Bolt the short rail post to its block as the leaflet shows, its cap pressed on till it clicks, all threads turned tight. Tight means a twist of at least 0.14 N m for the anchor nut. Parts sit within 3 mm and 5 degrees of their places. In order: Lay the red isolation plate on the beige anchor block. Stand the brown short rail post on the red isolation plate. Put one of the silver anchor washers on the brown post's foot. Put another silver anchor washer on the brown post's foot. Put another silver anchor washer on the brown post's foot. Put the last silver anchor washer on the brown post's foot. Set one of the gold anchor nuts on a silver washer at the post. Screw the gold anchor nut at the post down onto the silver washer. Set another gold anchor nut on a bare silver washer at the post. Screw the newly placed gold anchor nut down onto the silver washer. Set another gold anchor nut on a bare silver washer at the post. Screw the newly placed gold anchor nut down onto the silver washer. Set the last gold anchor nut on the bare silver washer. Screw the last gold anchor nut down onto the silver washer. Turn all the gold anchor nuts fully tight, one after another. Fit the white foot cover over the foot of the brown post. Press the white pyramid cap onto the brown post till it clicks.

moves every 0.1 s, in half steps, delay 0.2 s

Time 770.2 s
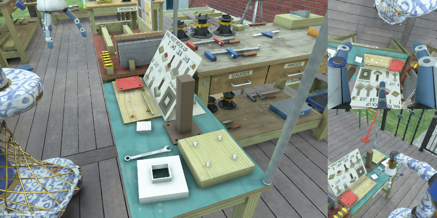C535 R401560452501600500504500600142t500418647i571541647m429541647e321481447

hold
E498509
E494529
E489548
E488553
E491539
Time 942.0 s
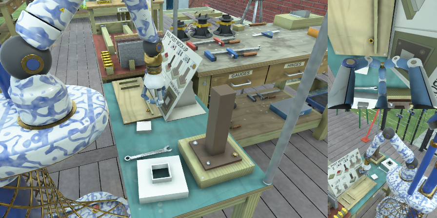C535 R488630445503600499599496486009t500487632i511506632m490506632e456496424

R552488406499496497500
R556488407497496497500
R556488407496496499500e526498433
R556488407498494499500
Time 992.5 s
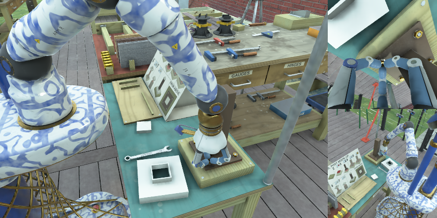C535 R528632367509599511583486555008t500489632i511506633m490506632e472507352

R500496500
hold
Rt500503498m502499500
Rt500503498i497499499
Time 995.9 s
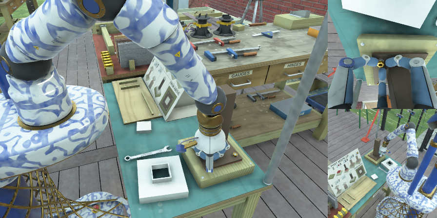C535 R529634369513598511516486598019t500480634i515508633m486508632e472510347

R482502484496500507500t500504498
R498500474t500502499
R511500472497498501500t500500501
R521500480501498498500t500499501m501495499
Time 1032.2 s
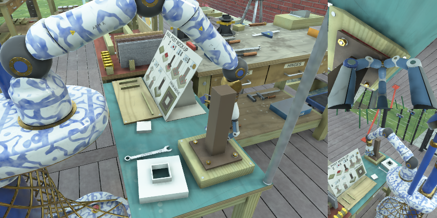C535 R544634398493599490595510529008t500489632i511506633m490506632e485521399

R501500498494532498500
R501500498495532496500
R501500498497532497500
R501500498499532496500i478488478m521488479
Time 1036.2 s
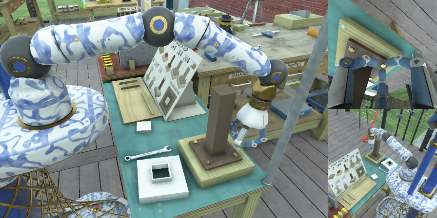C535 R555628380482598494529499404019t500483632i515509633m484509633e491538393

R486520491498520499500
R494520498
R497516501
hold
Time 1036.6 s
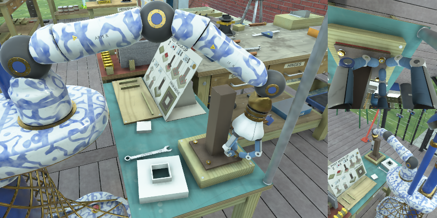C535 R550632375481598497497497400019t500483632i515509633m484509633e491535392

R500502500
hold
hold
hold
R502500501506496502500t500503501i496498500m503498500
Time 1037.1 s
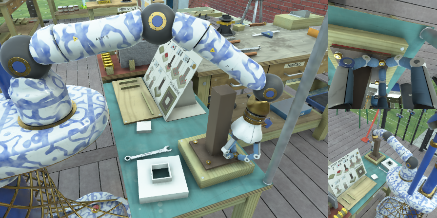C535 R550634375481598497497496400019t500483632i515509633m484509633e491536392

R503500503508492503500t500505501i495497500m504497500
R502500501506492500500t500505500i495497499m504497500
Rt500500499i495497500m505497500
Ri500500499m505498500
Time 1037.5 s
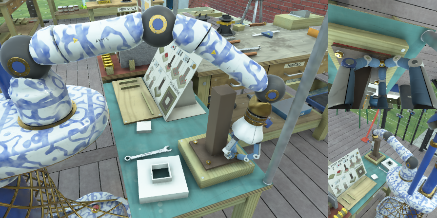C535 R550634375480598500501500400013t500486633i512507633m487507633e491537391

Ri500500499m505498500
Rt500503498i495497496m504498497
Rt500509495i487493491m510494491
Rt500509495i486492490m511494490
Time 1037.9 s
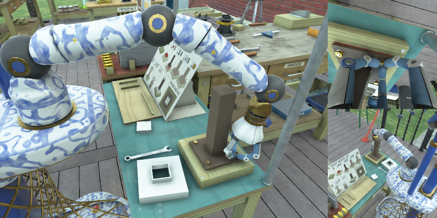C535 R550634375481598500502501400010t500485632i512507633m491505633e491536390

hold
Ri486492489
R500502500500506500500i485491488m511493490
R499502502498518499500t500509494i484491488m512493490
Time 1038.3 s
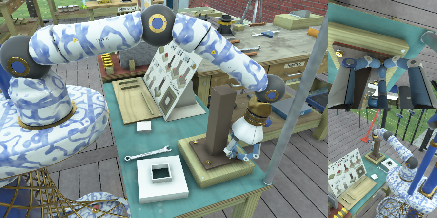C535 R550634375481598500502501400008t500487632i511506633m492505632e491536390

R499502502497530497500t500510494i483491487m513493489
R500504500497536495500i483490486
R500504500498536493500t500510493i482490485m514492488
R500504500501536492500t500511493
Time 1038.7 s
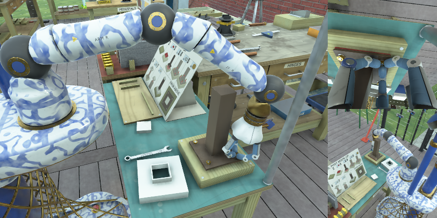C535 R550634375483599502487499401008t500487632i511507633m492505632e491535391

R500502500507538492500i481489484m515491487
R500502500517538493500t500512492i480489483m516490486
R500502500523532495500i480488482
R500502500516518497500
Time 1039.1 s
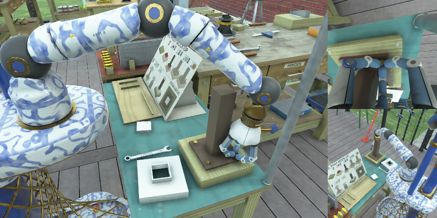C535 R550634375490599509461504408008t500487632i511507633m492505632e490531390

Rt500514490i479488481m517490485
Rt500514489i478488480m518490484
Rt500515489i478487479
R500500500t500515488i477487478m519489483
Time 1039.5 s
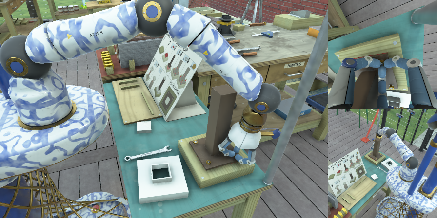C535 R550634375493598519451513414008t500487632i511507633m492505632e489529386

hold
Rt500516487i476486476m520489481
hold
Rt500512491i482490484m515492487
Rt500504498i494497496m505497497
R501502503t500499500i501500500m499500500
Rt500498500i501501500m499501500
Rt500497500i502501500m498501500
Rt500497500i502501500m497501500
Rt500496500i505502500m494504501
Rt500498500m494504501
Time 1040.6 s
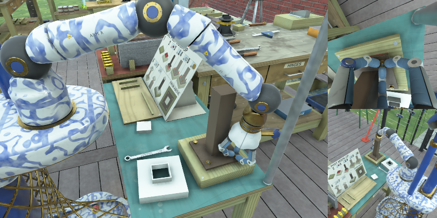C535 R551634376493598519451513414012t500485632i512507633m490506632e489529386

Ri504502500m496502500
Ri503502500
hold
hold
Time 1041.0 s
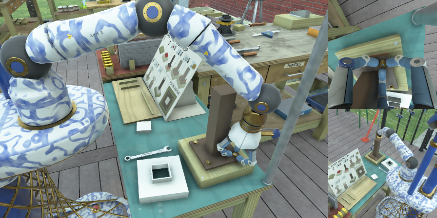C535 R551634376493598519451513414020t500482632i516509632m484509632e489529386

R500498500497494501500
R500500500486468504500
R500500500479442508500i499499500
R502500501484428510500
R502500501497428509500i498499500
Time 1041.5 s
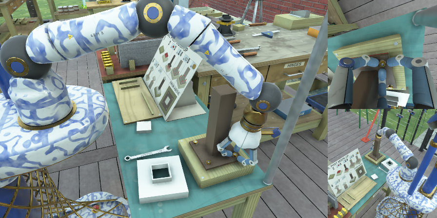C535 R550634375489599511465507407022t500482632i517510632m484509632e490532389

R500500500506428508500
R500498500509430503500
R500500500513430500500
R500500500513436498500
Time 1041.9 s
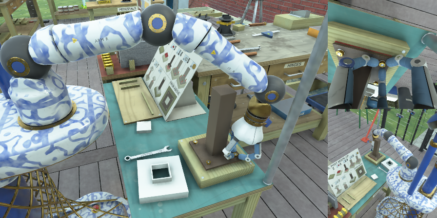C535 R550634375480598501517504401020t500482632i516509632m484509632e491536389

R500500500507462498500
hold
hold
hold
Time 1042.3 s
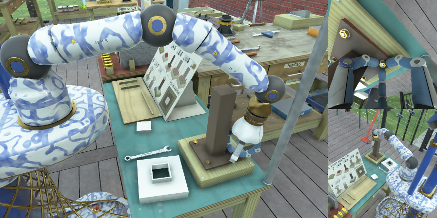C535 R550634375481598500550510414020t500482632i515509632m484509632e491535387

hold
hold
hold
R498500499t500505500i496498500m504498500
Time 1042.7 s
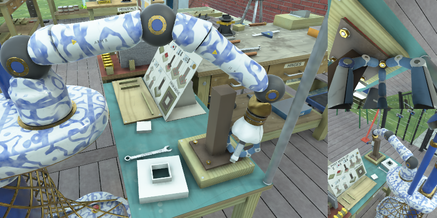C535 R551634375481598500550510414020t500482632i515509632m484509632e491535387

R499500497500502500500
Rt500504500i496497500m504498500
Rt500504500i496497500m504498500
Rt500499500i501500500m504498500
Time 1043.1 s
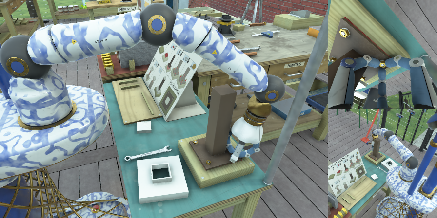C535 R550634375481598500550510414013t500486632i513508633m487507632e491535387

R498500499m504498500
Ri501500499m504498500
Rt500504498i494497497m504498497
Rt500511494i485492490m511494490
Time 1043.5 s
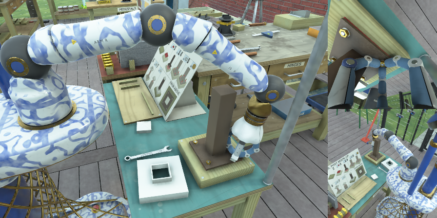C535 R550634375481598500549510414010t500486633i513507633m491505633e491535387

hold
hold
R500500500495516503500i485491488m511493490
R500500500492530504500t500509494m512493490
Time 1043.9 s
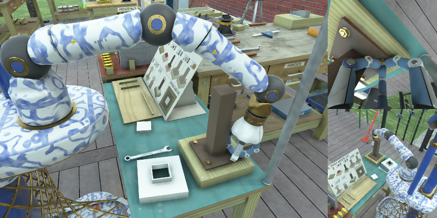C535 R550634375481598500550510414008t500488632i512507633m492505632e491535387

R500500500492534504500t500510493i484491487m513493489
R500500500493534502500i483490486
R500502500491534501500t500511493m514492488
R500502500492534499500t500511492i482490485m514492487
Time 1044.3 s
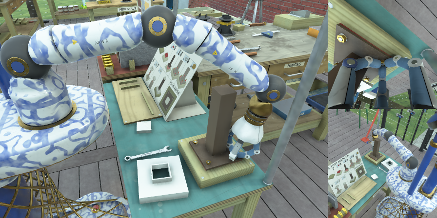C535 R550634375479598500534507406008t500488632i512507633m492505632e491537388

R501502498494534498500t500512492i481489484m515491486
R501502498494534498500
R501502498495536496500t500513491i480489482m516491484
R501502498496536494500
